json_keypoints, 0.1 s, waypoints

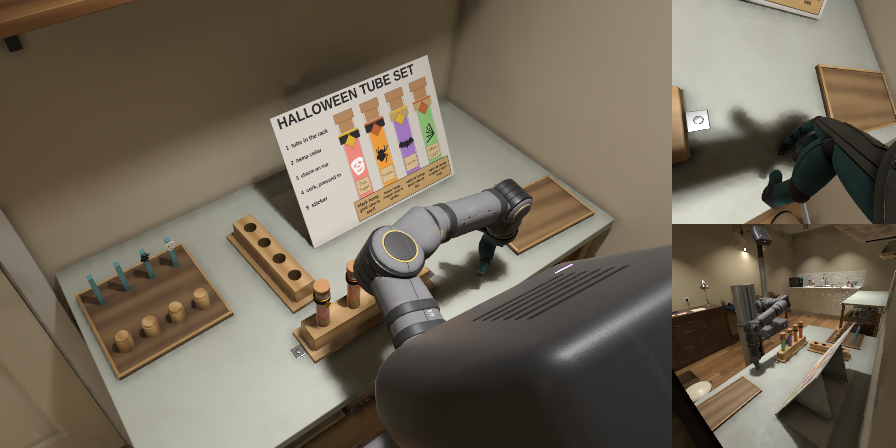R 344 -357 22, -26 42 -87, 46 -74 -50, 25, tips 13 16 90, 13 71 100, 5 37 58. Base. Camera -67 304 960, 55 -39 -74, -58 -82 0
{"arm": {"points": [375.6, -407.1, 126.0, 333.5, -339.9, 33.2, 354.1, -373.4, 10.6], "thumb": [13.3, 15.8, 90.1], "index": [12.9, 71.0, 99.7], "middle": [5.2, 36.6, 57.6]}, "base": [0.0, 0.0, 0.000]}

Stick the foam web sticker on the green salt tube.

{"arm": {"points": [377.6, -412.2, 127.0, 336.1, -345.7, 33.2, 357.3, -380.0, 10.9], "thumb": [13.0, 16.4, 89.6], "index": [12.7, 72.6, 99.8], "middle": [5.2, 36.5, 58.1]}, "base": [0.0, -0.2, 0.000]}
